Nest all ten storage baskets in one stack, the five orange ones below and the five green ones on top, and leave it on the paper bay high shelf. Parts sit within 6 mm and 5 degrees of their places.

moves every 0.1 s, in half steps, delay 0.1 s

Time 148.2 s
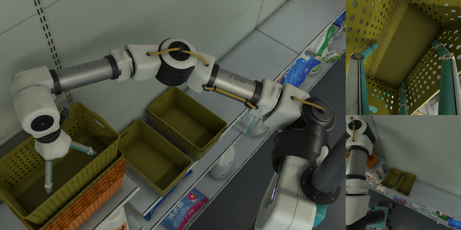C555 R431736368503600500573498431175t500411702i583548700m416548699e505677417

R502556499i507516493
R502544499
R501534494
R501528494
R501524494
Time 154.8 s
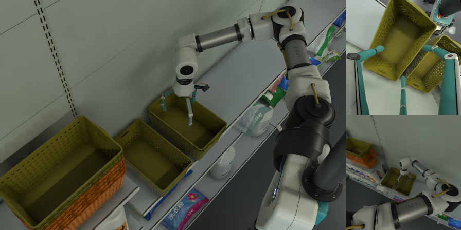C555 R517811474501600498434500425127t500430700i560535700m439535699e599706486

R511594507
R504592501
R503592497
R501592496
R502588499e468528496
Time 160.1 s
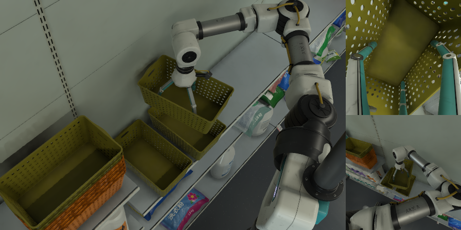C555 R513779461500600499447499415174t500408701i583546700m417546701e599700486

R473398444500476500500i507518493
R473396444500476500500m492519492
R471398443500476500500t500474489i507519493e456462495
R469396445500478500500m492519492
R467398444500478500500m492520493
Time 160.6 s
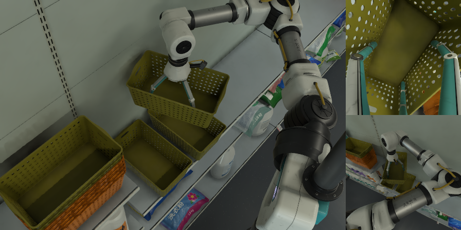C555 R507757449501600499464499407175t500409701i583546699m417546700e588693486

R467396444500476500500i508520493
R467396442500476500500t500474489
R469396443500476500500m492521492e447450480
R467396442500476500500
R466398440500474500500
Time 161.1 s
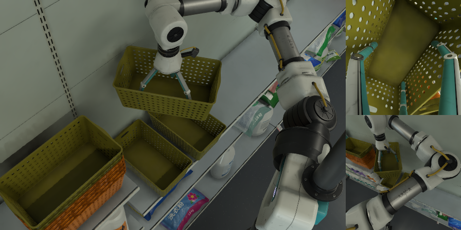C555 R499735437501600499481499402175t500410701i583547699m417547700e575683482

R462404437500472500500
R456416431500466500500i508520494
R448430427500462500500e430456457
R441450423500460500500i508520493e436450453
R437466424502458500500m491520493
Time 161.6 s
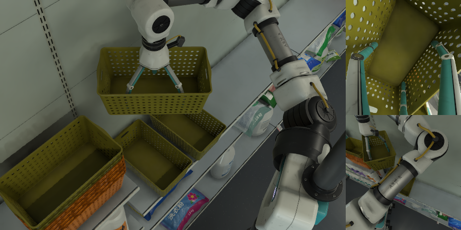C555 R489717423502600499505498400175t500411702i583548701m417548699e559671474

R436480428501458502500e438470451
R435490430500458502500i508520491
R436496434500458502500m491520492
R439496433500458502500i509519491
R441498433500458502500
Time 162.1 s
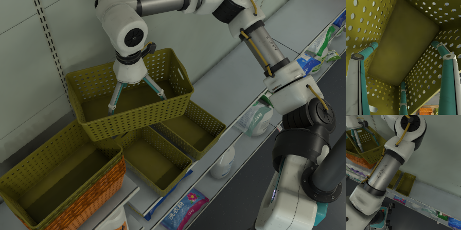C555 R474714408502600499537499407175t500411702i583549700m417548700e544664462

R441498431500460500500m491520491
R438498428500460500500
R433496423501460502500
R428498418501464502500
R422498416501470502500
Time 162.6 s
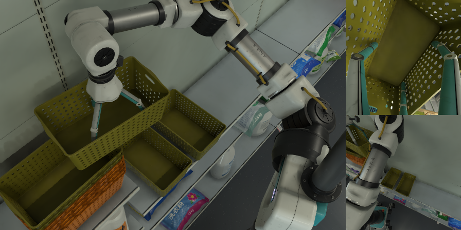C555 R460714393502600500564498423175t500411702i583548699m417548700e529664449

R417498419500480502500m490519492
R414498422
R417498427500496502500
R424498433
R435504440
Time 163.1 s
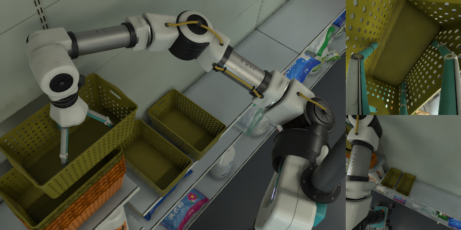C555 R441714376503600500573498431175t500411702i583549699m417548699e514665427

R445512449i509518493
R460530463
R473548477
R488562489
R497570495
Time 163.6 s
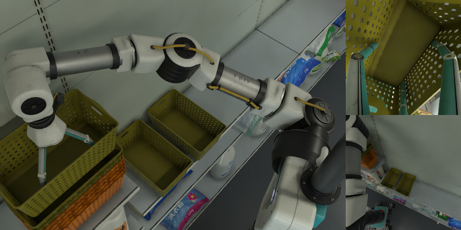C555 R431720367502600500573498431175t500411702i583548700m417548699e507668412

R502572499
R503574497
R501568496
R501558494i510518493
R501544494
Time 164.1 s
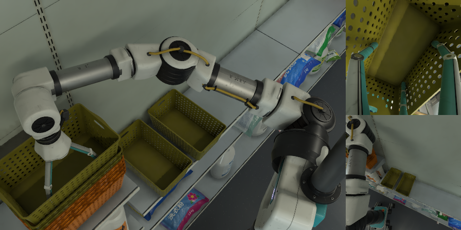C555 R430736367502600500573499432175t500411702i583548700m416548699e506676417

R503534497i510518492
R502528499
R504522499
R503514497
hold
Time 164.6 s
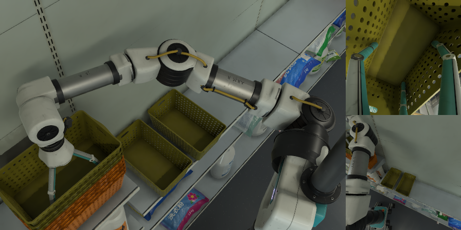C555 R431744367502600500573499431175t500411702i584548700m416548699e505680419

hold
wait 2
R503502497
R501504496
R501506496i509518492
R501502496i509518491m491519492
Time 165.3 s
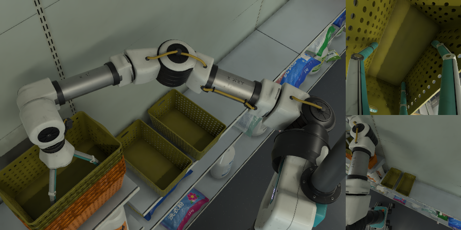C555 R431745367502600500573499431175t500411702i584548700m416548699e505680419

hold
Ri508518492
hold
Rt500486494i500507498m498509497
Rt500499497i491497500m507498499
